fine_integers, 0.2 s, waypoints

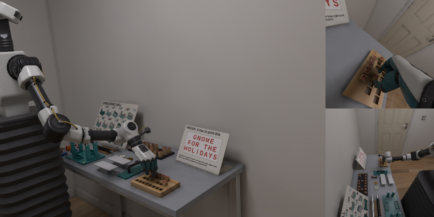R 320 -611 58, 0 0 -100, 4 -100 0, 13, tips 15 27 125, 15 67 125, 7 43 71, -10 41 63, -21 39 58. Base. Camera -437 -1559 595, 66 72 -20, 72 -68 -8
32017,-61062,5821,-31407,-578,-69,1305,1505,2675,12469,1515,6668,12531,671,4291,7096,-959,4116,6346,-2113,3926,5837,0,0,0

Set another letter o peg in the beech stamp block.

32891,-59975,7293,-31389,-560,-58,592,1505,3124,12419,1507,6410,12480,621,4312,7296,-961,3981,6569,-2108,3895,5928,11,-19,-2
